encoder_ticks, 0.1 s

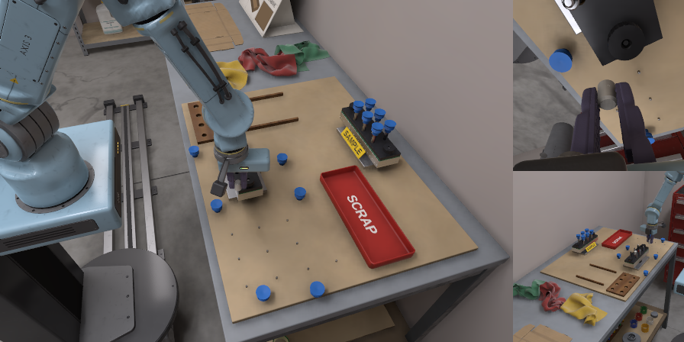R joints 33 35 19 126 -36 27 -71, 448 -122 117, 0 0 -100, 96 -27 0, 15. Torso joints 530. Base. Camera 368 -617 683, 18 66 -73, 96 -27 -2
2420,2448,2268,3479,1640,2355,1242,15,530,0,0,2048

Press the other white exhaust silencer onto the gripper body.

2368,2429,2237,3473,1706,2365,1377,9,530,0,0,2048
